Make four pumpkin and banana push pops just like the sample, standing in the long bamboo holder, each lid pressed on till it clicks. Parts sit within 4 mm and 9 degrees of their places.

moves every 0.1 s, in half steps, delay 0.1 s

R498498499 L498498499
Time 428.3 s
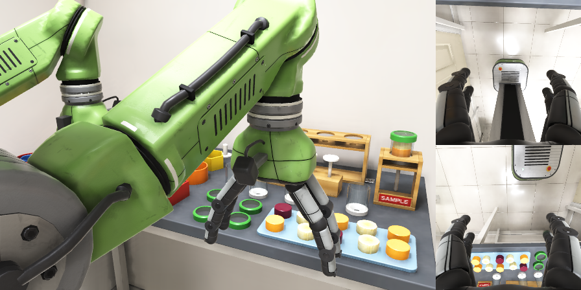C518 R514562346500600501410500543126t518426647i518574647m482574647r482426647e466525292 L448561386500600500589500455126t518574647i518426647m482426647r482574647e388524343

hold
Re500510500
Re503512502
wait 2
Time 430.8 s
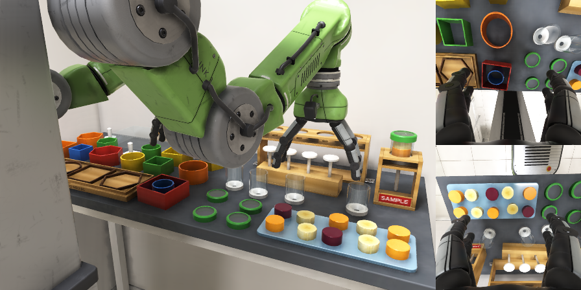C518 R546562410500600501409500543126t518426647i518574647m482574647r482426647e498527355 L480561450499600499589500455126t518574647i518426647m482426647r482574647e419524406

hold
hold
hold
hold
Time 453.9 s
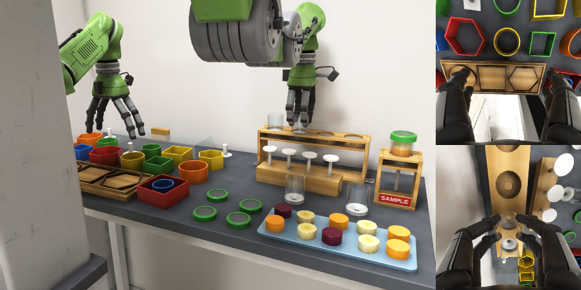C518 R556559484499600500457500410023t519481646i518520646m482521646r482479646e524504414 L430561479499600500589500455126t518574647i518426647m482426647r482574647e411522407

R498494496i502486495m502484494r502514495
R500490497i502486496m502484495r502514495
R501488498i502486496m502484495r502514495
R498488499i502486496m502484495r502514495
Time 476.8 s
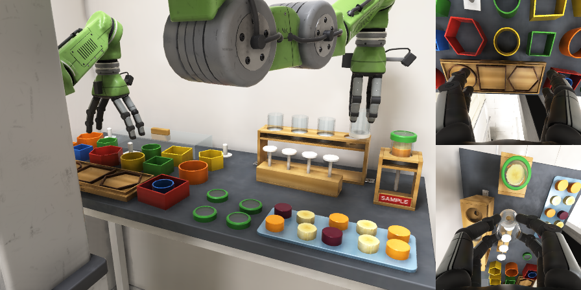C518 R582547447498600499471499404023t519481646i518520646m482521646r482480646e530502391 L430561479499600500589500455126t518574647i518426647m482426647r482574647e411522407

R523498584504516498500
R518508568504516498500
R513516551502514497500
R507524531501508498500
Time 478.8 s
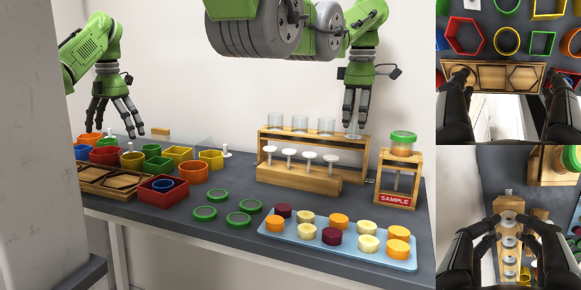C518 R587557468499600501457500410023t519481646i518520646m482521646r482480646e539501408 L430561479499600500589500455126t518574647i518426647m482426647r482574647e411522407

R497512498
R497514500
R497514500
R498514499
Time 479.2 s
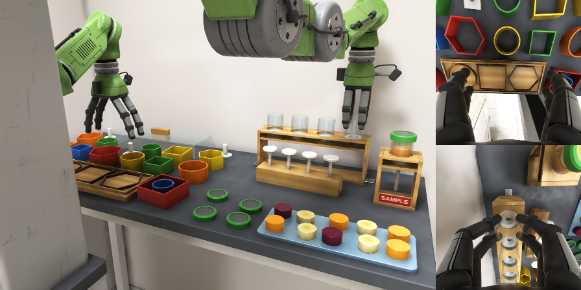C518 R587557468500600501457501410023t519482645i518521646m482522646r482481646e539502408 L430561479500600500589500455126t518574647i518426647m482426647r482574647e411522407

hold
Rt499508498i501484495m501482494r501513496
Ri501483494m501482493r501513496
Ri501483494m501482493r501513496
R498510499i501483494m501482493r501513496
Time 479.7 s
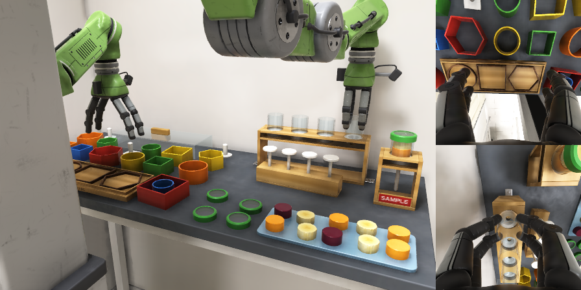C518 R587558468500600501457501410023t518482646i518521646m482522646r482481645e539502408 L430561479500600500589500455126t518574647i518426647m482426647r482574647e411522408

R498506499i501483494m501482494r501513496
R498502499i501484494m501482494r501513496
R498498499i501484494m501482494r501513496
R497496498i501484495m501482494r501513496
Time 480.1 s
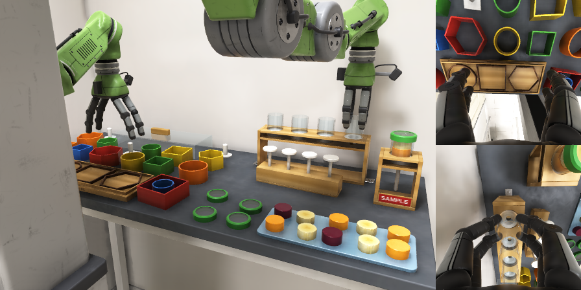C518 R587557468499600501457500410023t518481646i518521646m482522646r482481646e539502408 L430561479499600500589500455126t518574647i518426647m482426647r482574647e411522408

R497494498t500509497i501484495m501482494r501514496
Ri501484495m501482494r501514495
Rt500510496i501485495m501483494r501515495
Ri501485495m501483494r501515494
Ri501485495m501483494r501515494
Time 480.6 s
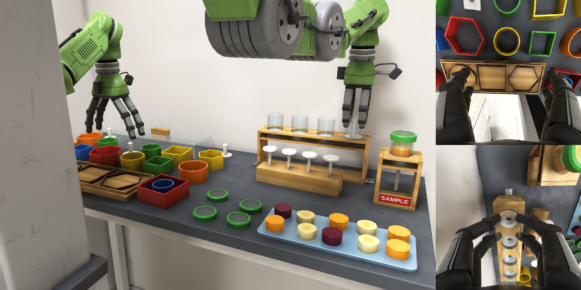C518 R587557468499600501457500410023t519481646i518520646m482521646r482480646e539501408 L430561479499600500589500455126t518574647i518426647m482426647r482574647e411522407

Ri501485495m501483494r501515494
R500498497i501485495m501483494r501515495
Ri501485495m501483494r501515495
R498500496i502485495m502483494r502515495
Ri502485495m502483495r502515495
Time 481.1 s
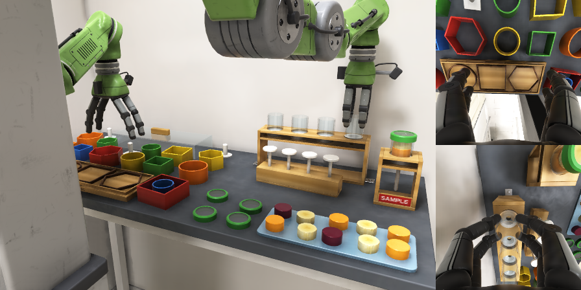C518 R587557468499600501457500410023t519481646i518520646m482521646r482480646e539501408 L430561479499600500589500455126t518574647i518426647m482426647r482574647e411522407

R498502496i502485495m502483495r502515495
R500502497i502485495m502483494r502515495
R498504499i502485495m502483494r502515495
R498504499i502485495m502483494r502515495
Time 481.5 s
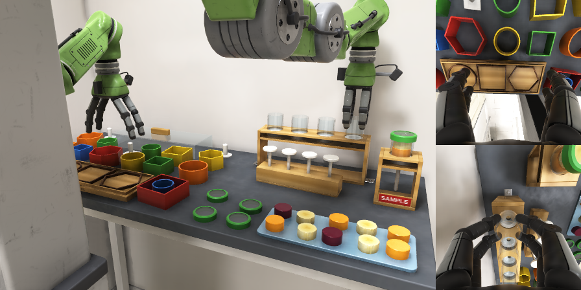C518 R587557468499600501457500410023t519481646i518520646m482521646r482480646e539502408 L430561479499600500589500455126t518574647i518426647m482426647r482574647e411522407

R497504498i502485495m502483494r502515495
R497502498t499510497i502485495m502483494r502515495
R497502498i502485495m502483494r502515495
R497502498i502485495m502483494r502515495
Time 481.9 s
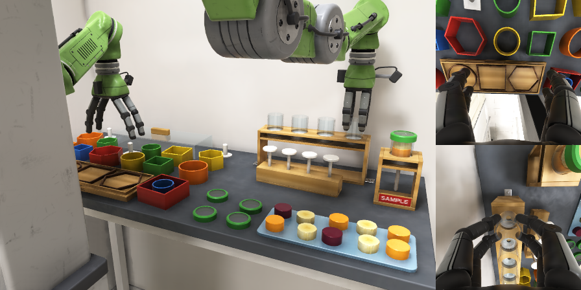C518 R587559468499600501457500410023t519481646i518520646m482521646r482480646e538502408 L430561479499600500589500455126t518574647i518426647m482426647r482574647e411522407

Ri502485495m502483494r502516495
Rt499511496i502485495m502483494r502516495
R498498499i502485495m502483494r502516495
Ri502485495m502483494r502516494
R498498499t499508497i502489496m502487495r502512496
Rt500503499i501496499m501496499r501504499
Rt500499500i500501500m500501500r500499500
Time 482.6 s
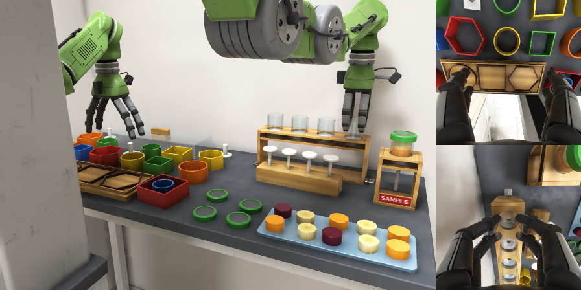C518 R587559468499600501457500410024t518480646i518520646m482521646r482479646e538503408 L430561479499600500589500455126t518574647i518426647m482426647r482574647e411522407

Rt500499500i500501500m500501500r500499500
Rt500498500i500502500m500502500r500498500
Rt500498500i500502500m500502500r500498500
Rt500494500i500506500m500505500r500494500
Rt500490500i500511500m500509500r500491500
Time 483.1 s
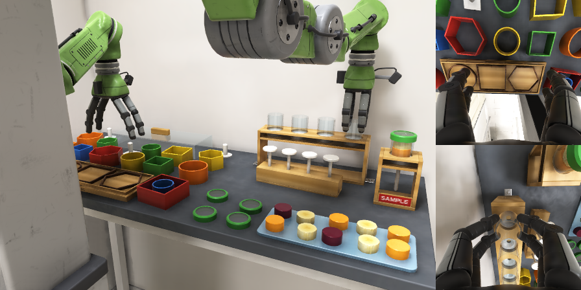C518 R587559468499600501457500410029t519478647i518523646m482524647r482477647e538503408 L430561479499600500589500455126t518574647i518426647m482426647r482574647e411522407

Rt500492500i500508500m500507500
Rr500496500
hold
hold
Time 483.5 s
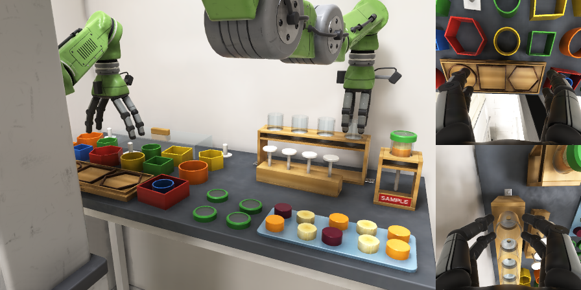C518 R587559468499600501457500410047t519468647i518532646m482532647r482468647e538503408 L430561479499600500589500455126t518574647i518426647m482426647r482574647e411522407

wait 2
R498490499
R497482498
R498474496
R497468495
R489460489
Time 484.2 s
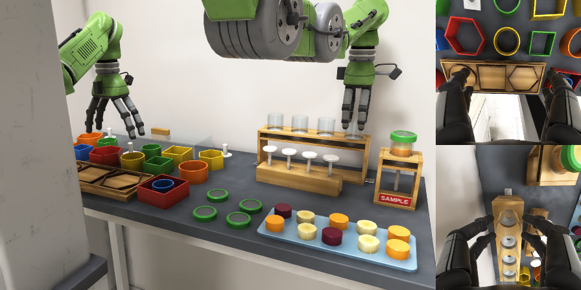C518 R586556468499600501457500410047t519468647i518532646m482532647r482468647e538501408 L430561479499600500589500455126t518574647i518426647m482426647r482574647e411522407

R473458476
R453472456
R436492439m500499500r500501500
R431506433t500501500i500499501
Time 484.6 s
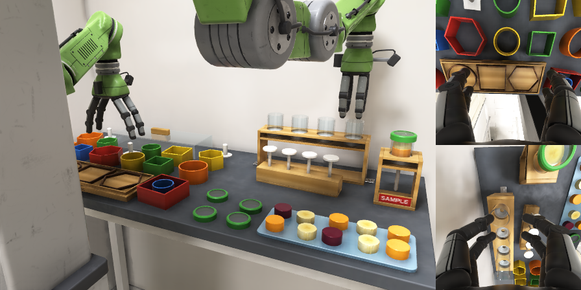C518 R581548463499600501457501410047t519468647i518532646m482532647r482468647e534502403 L430561479499600500589500455126t518574647i518426647m482426647r482574647e411522407

R434518435t500502500i500498501m500498500r500502500
R452544455t500504500i500496500m500495499r500505499
R473570476t500502500i500498500m500498500r500502500
R489572491t500503499i500495499m500495499r500505499
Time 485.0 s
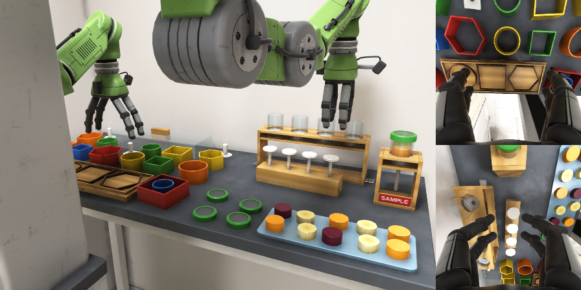C518 R568553450500600502457501410044t519470647i518530647m482530647r482470647e523510390 L430561479500600500589500455126t518574647i518426647m482426647r482574647e411522407

R498556496t499500500i500499500m500501500r500499500
R500536497t500499500m500501500r500499500
R498522496i500501500
R498508496i500501500
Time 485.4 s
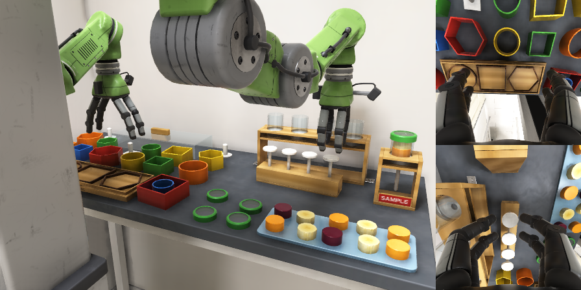C518 R567566449499600500457500410040t518472646i518527646m482528646r482472646e521517389 L430561479499600500589500455126t518574647i518426647m482426647r482574647e411522407

hold
hold
R498500499
hold
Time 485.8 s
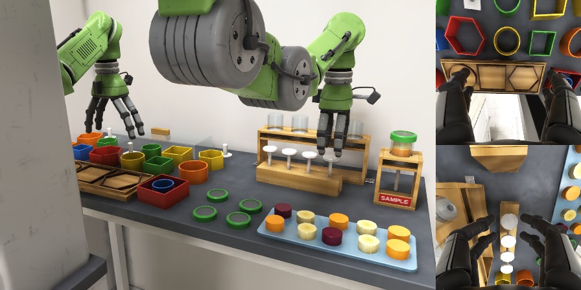C518 R567567449499600501457500410041t519471646i518528646m482529646r482472646e521518388 L430561479500600500589500455126t518574647i518426647m482426647r482574647e411522407

hold
R498502499t500502500i500497500m500497500r500503500
R500506497t500506499i500492498m500492498r500508498
R500512497t500501500i500499500m500499500r500501500
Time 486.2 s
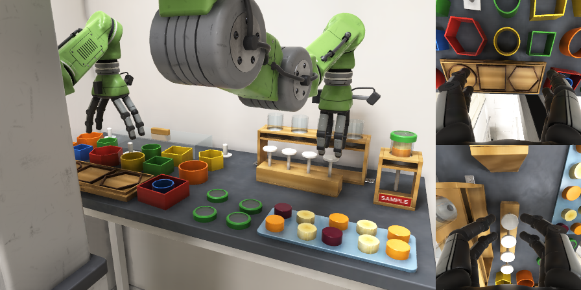C518 R567568449499600501457500410041t519471646i518528646m482528646r482472646e521518388 L430561479499600500589500455126t518574647i518426647m482426647r482574647e411522407

R500518497t500504499i500494499m500494499r500506499
R498520499t500499501i500502501m500502501r500498501
R498518499t500501501m500501501r500499501
R497514498m500502501
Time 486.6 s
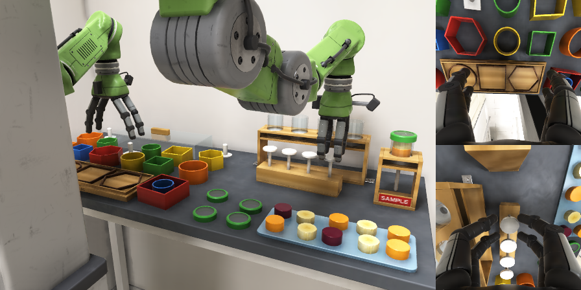C518 R567571449499600500457500410032t519475646i518523646m482523646r482477646e521520388 L430561479499600500589500455126t518574647i518426647m482426647r482574647e411522407

R498508499
hold
hold
Rt500504500i500498500m500497500r500503500
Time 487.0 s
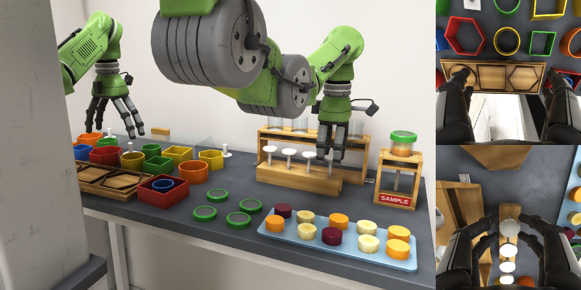C518 R567574449499600501457500410034t519475647i518525646m482525647r482475647e521521388 L430561479499600500589500455126t518574647i518426647m482426647r482574647e411522407

Rt500506500i500495500m500495500r500505500
Rt500506500r500505500
Rt500506500i500495500m500495500r500505500
Rt500506500i500495500m500495500r500505500
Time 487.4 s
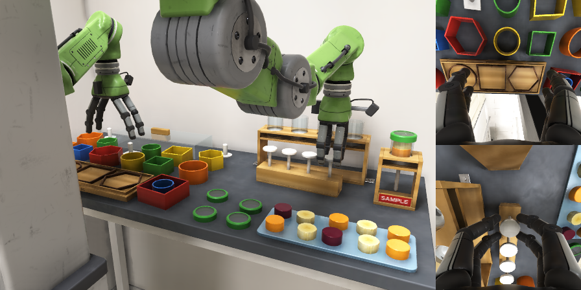C518 R567574449499600501457500410024t519481647i518521646m482521647r482479647e521521388 L430561479499600500589500455126t518574647i518426647m482426647r482574647e411522407

Rt500506500i500495500m500495500r500505500
Rt500506500i500495500m500495500r500505500
Rt500500499i500499500m500501500r500505500
Rr500502500
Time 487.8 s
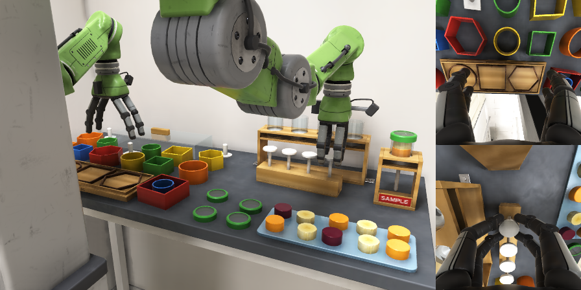C518 R567574449499600501457500410016t519486648i518518647m482518647r482484647e521521388 L430561479499600500589500455126t518574647i518426647m482426647r482574647e411522407

Rt500506498i500494498m500493498r500505498
Rt500510497i500488496m500486495r500509496
Ri500489496m500487496
hold
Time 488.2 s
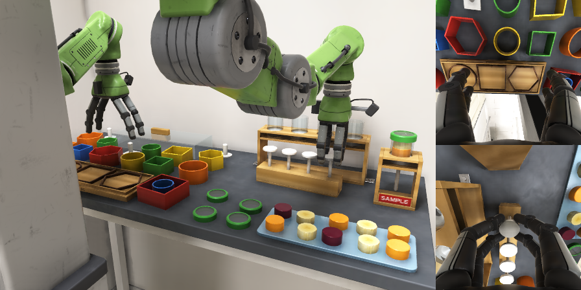C518 R567574449499600501457500410012t519488647i518516646m482516646r482486646e521521388 L430561479499600500589500455126t518574647i518426647m482426647r482574647e411522407

Rr500507497
R500490497t500501500i500499500m500499500r500501500
R498482499r500501500
R498472499t500501500
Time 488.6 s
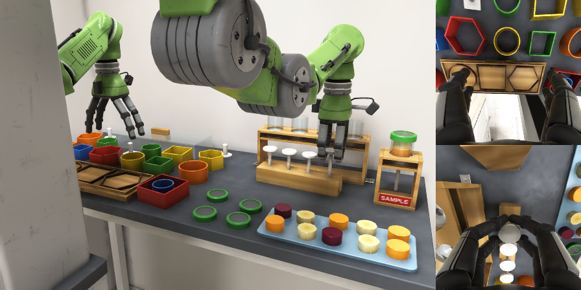C518 R567572449499600501457500410000t519494645i518509644m482508644r482493644e521520388 L430561479499600500589500455126t518574647i518426647m482426647r482574647e411522407

R498462499t500500502i500501503m500501503r500499503
R498458499t500501502r500499503
R498458499t500502501i500499502m500499502r500500502
R498450499i500496500m500496500r500504500
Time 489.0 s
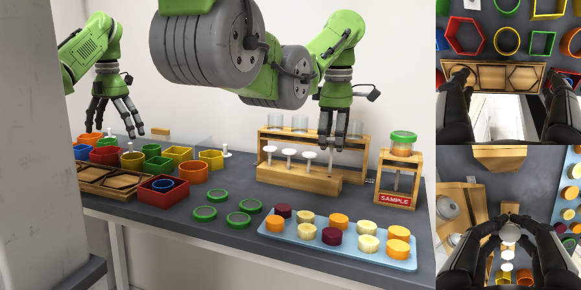C518 R567564449499600501457500410000t519494647i518510647m482509647r482491646e521517388 L430561479499600500589500455126t518574647i518426647m482426647r482574647e411522407

R498438499i500495500m500495500
R498424499i500498499m500498499r500502499
R500412497t500505498i500493497m500493497r500507497
R502408501t500509496i500488494m500488494r500512494
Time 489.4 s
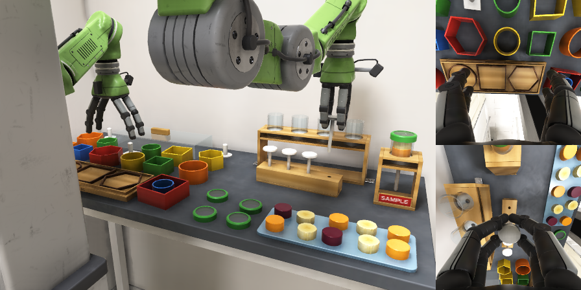C518 R567550449499600501457501410000t519494647i518508647m482507647r482493647e522510389 L430561479499600500589500455126t518574647i518426647m482426647r482574647e411522407

R507410511t500510495i500486493m500486493r500513493
R527422527r500512494
R548440545t500508497i500489495m500489495r500510496
R562464557t500507497i500490496m500491496r500509496
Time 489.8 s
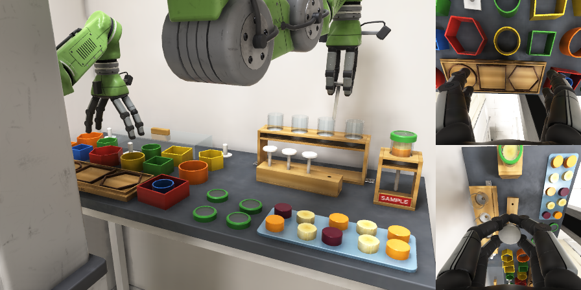C518 R571532453499600501457500410000t519496646i518507646m482506646r482495646e526496394 L430561479500600500589500455126t518574647i518426647m482426647r482574647e411522407

R567486560i500489495m500489495r500510496
R559504554t499509496i500488495m500488495r500512495
R548516543i500487494m500487494r500512494
R526530523
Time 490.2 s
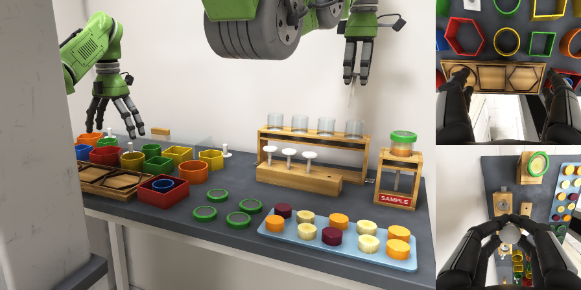C518 R585530466498600499457498410000t519496646i518507646m482506646r482495646e538488408 L431561479499600500589500455126t518574647i518426647m482426647r482574647e411522407

R506540505r500512494
R500544497
R498540499t500506497i500491496m500491496r500508496
R498534499t500504498i500494497m500494497r500505498
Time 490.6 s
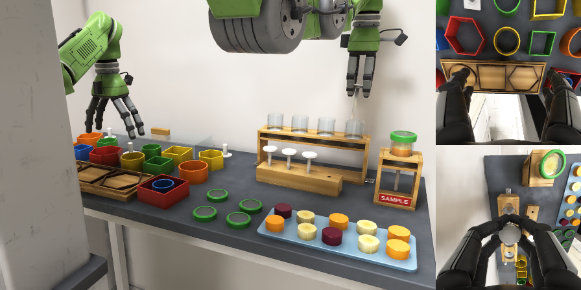C518 R587539468499600500457499410000t518496646i518507646m482506646r482495646e540493410 L430561479500600500589500455126t518574647i518426647m482426647r482574647e411522407

R498524499
R498510499r500505498
Rm500494498
R497498498
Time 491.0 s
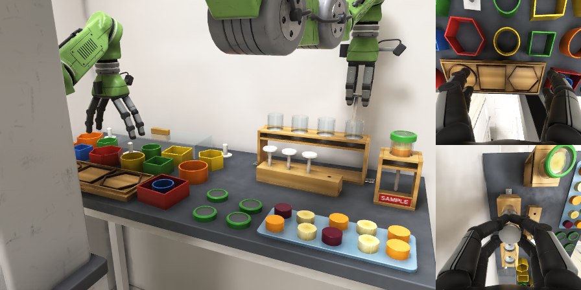C518 R587543468499600500457500410000t518496646i518508646m482507646r482494646e540496410 L430561479499600500589500455126t518574647i518426647m482426647r482574647e411522407

hold
hold
R498502499
R500506500
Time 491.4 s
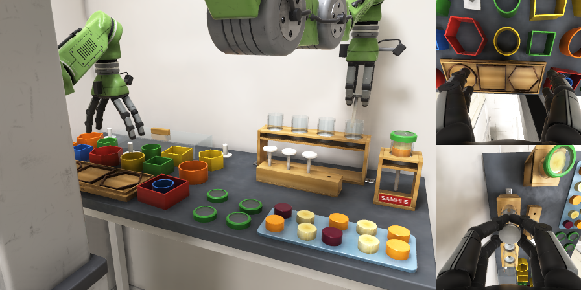C518 R587543468499600501457500410000t518496646i518508646m482507647r482494646e540496409 L430561479499600500589500455126t518574647i518426647m482426647r482574647e411522407

R501512498
R503516500
R503520500
R503520500
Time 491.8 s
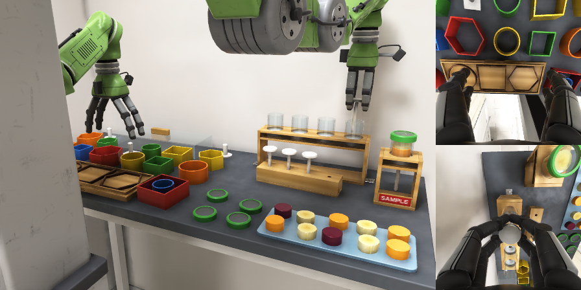C518 R588547469499600500457500410000t518496646i518508646m482507647r482494646e540498410 L430561479499600500589500455126t518574647i518426647m482426647r482574647e411522407

R501522498
R498520499
R497514498
R497508498
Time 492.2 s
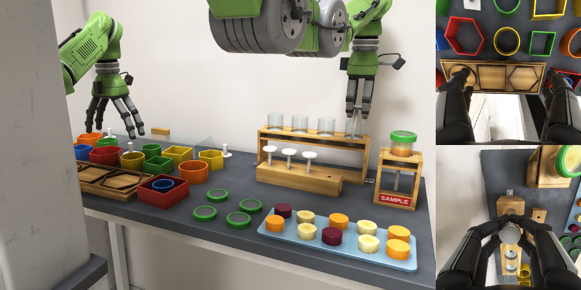C518 R588552469499600500457500410000t518496646i518508646m482507647r482494646e540500410 L430561479499600500589500455126t518574647i518426647m482426647r482574647e411522407

R498504499
R498500499
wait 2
Ri500494498
Rt500501499i500496499m500496498r500503499
Rt500497500i500500499m500501500r500498500
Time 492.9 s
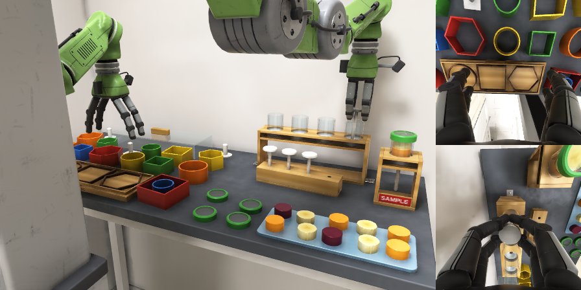C518 R588553469499600501457500410000t518496646i518508646m482507647r482494646e540501410 L430561479499600500589500455126t518574647i518426647m482426647r482574647e411522407

Rt500493500i500503500m500504500r500495500
Rm500504500r500495500
hold
Rt500498500i500502500m500503500r500497500
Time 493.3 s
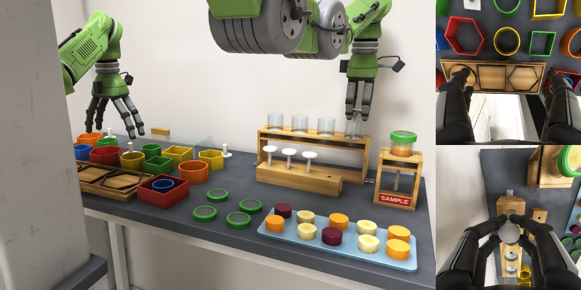C518 R588553469499600501457500410004t518490646i518510646m482509647r482491646e540501410 L430561479499600500589500455126t518574647i518426647m482426647r482574647e411522407

Rt500496500i500504500m500504500r500496500
Rt500497500
hold
hold
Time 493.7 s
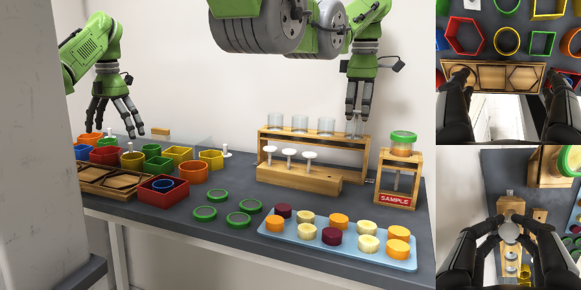C518 R588553469499600501457500410011t518486647i518513646m482513647r482487646e540501410 L430561479499600500589500455126t518574647i518426647m482426647r482574647e411522407

R497498498
R495498496
R494498495
R494498495
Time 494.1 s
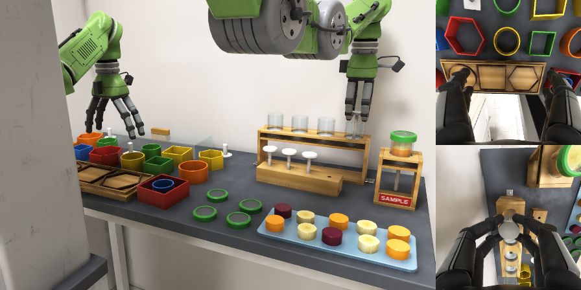C518 R588553469499600501457500410013t518486647i518514647m482514647r482486646e540501409 L430561479499600500589500455126t518574647i518426647m482426647r482574647e411522407

R494498495
hold
R497498498
hold
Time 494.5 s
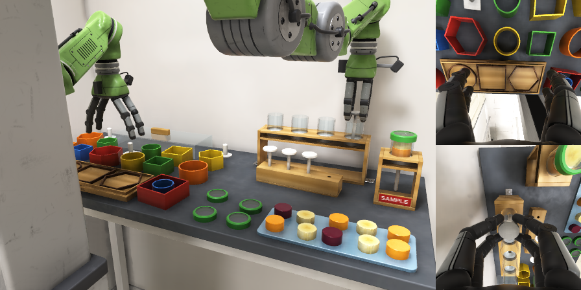C518 R587553468499600501457500410013t518486647i518514646m482514647r482486646e539502409 L430561479499600500589500455126t518574647i518426647m482426647r482574647e411522407

hold
R498500496
R497500495
hold
Rt500498500i500502500m500502500r500498500
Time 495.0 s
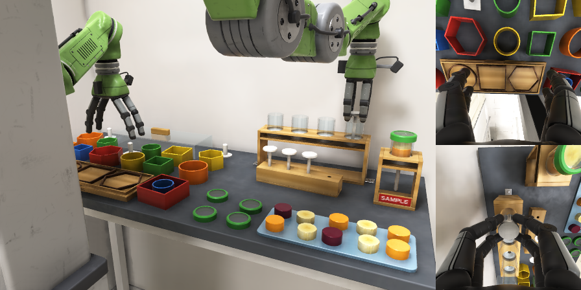C518 R587553468499600501457500410013t518486647i518514646m482514647r482486646e539502409 L430561479499600500589500455126t518574647i518426647m482426647r482574647e411522407

hold
Rt500497500i500503500m500503500r500497500
Rt500497500i500503500m500503500r500497500
hold
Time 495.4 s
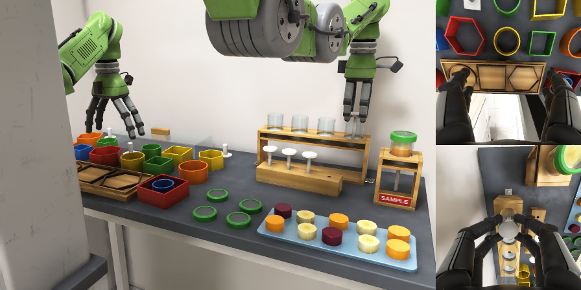C518 R587553468499600501457500410018t518483647i518517647m482517647r482483646e539502409 L430561479499600500589500455126t518574647i518426647m482426647r482574647e411522407

hold
Rt500498500i500503500m500503500r500497500
Rt500498500i500502500r500498500
Rt500497500i500503500m500503500r500497500
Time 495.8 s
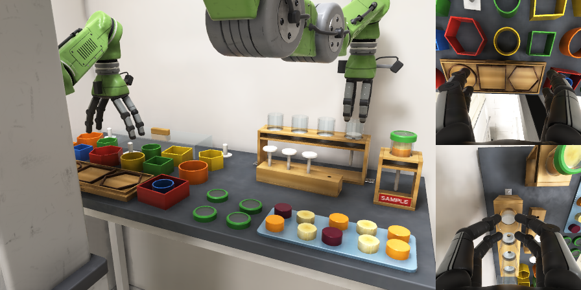C518 R587553468499600501457500410023t518481647i518519647m482519647r482481646e539502409 L430561479499600500589500455126t518574647i518426647m482426647r482574647e411522407

Rt500496500i500504500m500504500r500496500
hold
hold
Rt500498500i500503500m500503500r500497500
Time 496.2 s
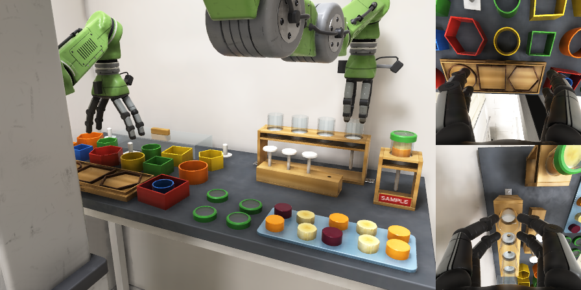C518 R587553468499600501457500410031t518477647i518523647m482523647r482477646e539502409 L430561479499600500589500455126t518574647i518426647m482426647r482574647e411522407

Rt500496500i500504500m500504500r500496500
hold
hold
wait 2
R497490498
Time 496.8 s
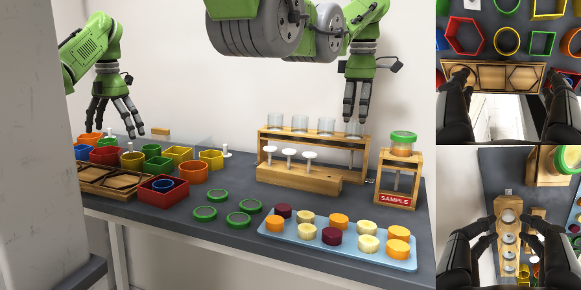C518 R587553468499600501457500410039t518473647i518527647m482527647r482473647e539502409 L430561479499600500589500455126t518574647i518426647m482426647r482574647e411522407

R494482498
R483476492
R470476487
R449486478
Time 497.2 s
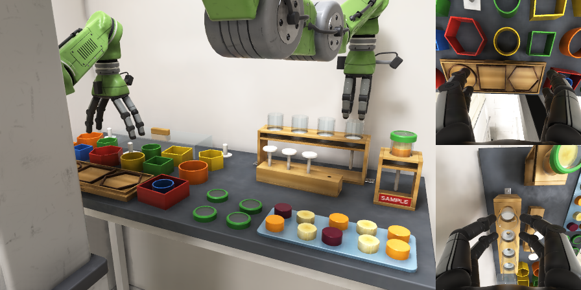C518 R585550467499600501457500410039t518473647i518527647m482527647r482473647e538501408 L430561479499600500589500455126t518574647i518426647m482426647r482574647e411522407

R431496468
R417500463
R412502464
R415512466e447516458 Le500502503
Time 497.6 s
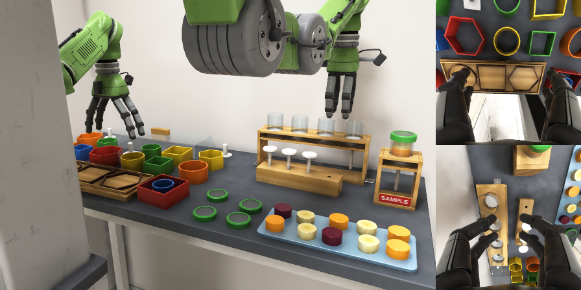C518 R572548461500600501457501410039t518473647i518527647m482527647r482473647e528507400 L430561479499600500589500455126t518574647i518426647m482426647r482574647e411522407

R424528471
R451550482
R476568491
R492566497
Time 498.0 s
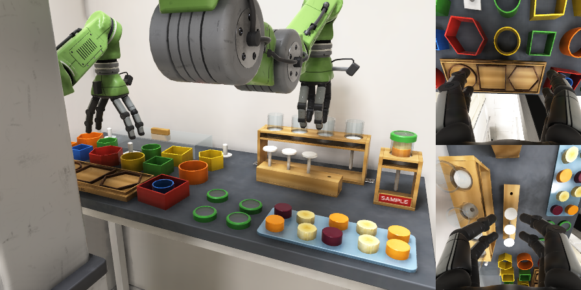C518 R556554456500600501457501410039t518473647i518527647m482527647r482473647e518513392 L430561479500600500589500455126t518574647i518426647m482426647r482574647e411522407

R498552499
R500536497
R498522496
R498510496
